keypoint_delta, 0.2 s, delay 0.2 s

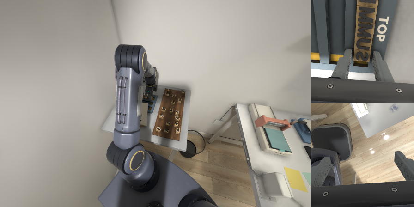R 530 249 -60, 0 100 0, 81 0 -59, 110. L -33 645 570, 0 100 0, 24 0 97, 36. Base. Head 36 52. Camera 1483, 0 79 62, 100 0 0

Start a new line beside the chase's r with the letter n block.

R500500500 L505476496505499498495499501 B500500500 E499500
